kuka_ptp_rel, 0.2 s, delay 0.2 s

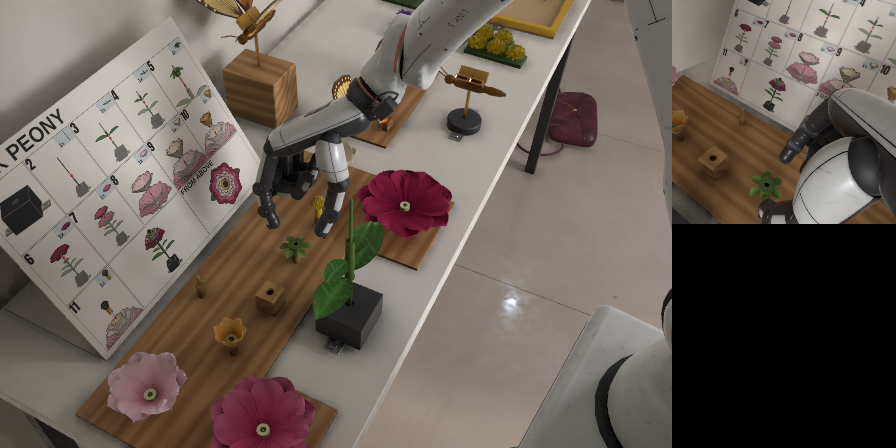R joints 26 35 107 49 57 -105, 602 -58 818, -16 39 -91, 92 39 0, 30, tips 21 30 177, 22 103 178, 9 62 105, -14 57 93, -30 55 84. Torso joints 491. Camera 161 460 1540, 40 -55 -73, -81 -58 0

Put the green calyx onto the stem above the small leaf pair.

PTP_REL {A1 -0.29, A2 0.97, A3 0.48, A4 1.66, A5 -0.87, A6 -1.46}
GRIP(26.7)
SET_thumb({thumb_x 0.1, thumb_y 1.5, thumb_z 0.0})
SET_index({index_x 0.2, index_y -1.1, index_z 0.0})
SET_ring({ring_x -0.2, ring_y 0.0, ring_z 1.0})
